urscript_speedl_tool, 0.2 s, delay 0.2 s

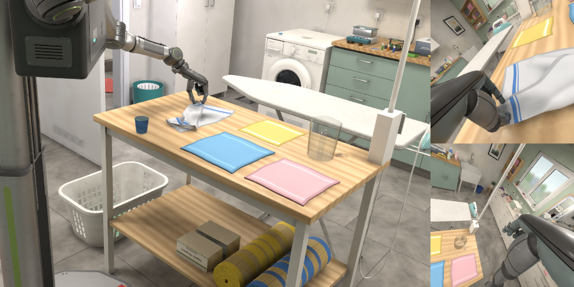R 243 -79 1459, 0 100 0, 100 0 7, 114, tips 18 -13 147, 25 124 148, 5 125 149, -15 125 145, -33 123 122. L -26 739 2146, 10 100 0, -100 10 -1, 11, tips 18 -35 147, 18 -76 149, 8 -52 88, -11 -48 79, -25 -46 71. Camera 1618, 3 41 91, 100 -7 0

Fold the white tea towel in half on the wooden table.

speedl(in_tool([0.000, 0.000, 0.000, 0.00, 0.00, 0.00]), a=5) # right
rq_move(0) # right
set_thumb([0.000, 0.000, 0.000]) # right
set_index([0.000, 0.000, 0.000]) # right
set_middle([0.000, 0.000, 0.000]) # right
set_ring([0.000, 0.000, 0.000]) # right
set_little([0.000, 0.000, 0.000]) # right
speedl(in_tool([-0.002, 0.018, 0.000, 0.10, -0.01, 0.00]), a=5) # left
rq_move(251) # left
set_thumb([-0.002, -0.019, -0.003]) # left
set_index([0.001, 0.016, 0.000]) # left
set_middle([0.000, 0.000, 0.000]) # left
set_ring([0.000, 0.000, 0.000]) # left
set_little([0.000, 0.000, 0.000]) # left
